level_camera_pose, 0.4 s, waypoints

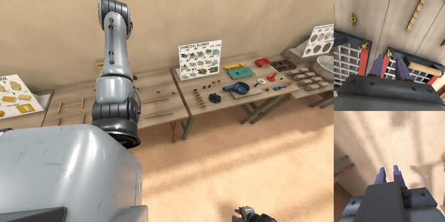R 404 835 -163, 0 100 0, 9 0 -100, 24. L -301 688 585, 0 100 1, 39 1 -92, 34. Base. Head 85 58. Camera 1606, 0 85 53, 100 0 0
R601709209500600500509500400024 L425672396500600501539501408034 B500500500 E500500

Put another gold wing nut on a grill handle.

L425671397501600501540500408034 E497500
